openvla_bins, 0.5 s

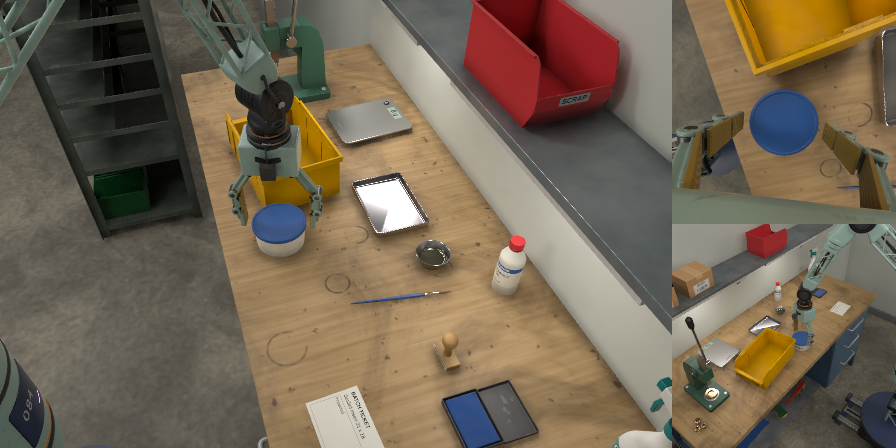R -133 -11 1326, 1 70 71, 100 3 -5, 148. Camera 1007, -1 -70 -71

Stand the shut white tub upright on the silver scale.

128 135 134 154 129 126 215
